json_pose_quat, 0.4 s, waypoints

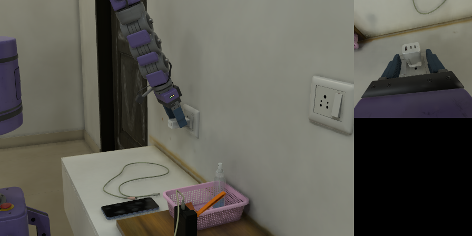R 667 -98 210, 42 0 -91, -1 100 0, 66. Base. Camera 104 -1337 592, 40 88 -27, 91 -41 1
{"arm": {"position": [0.667, -0.098, 0.210], "rotation": [0.213, -0.004, 0.977, 0.000], "gripper": 0.066}, "base": [0.000, 0.000, 0.000]}

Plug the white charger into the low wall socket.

{"arm": {"position": [0.615, -0.096, 0.243]}, "base": [0.000, 0.000, -0.001]}
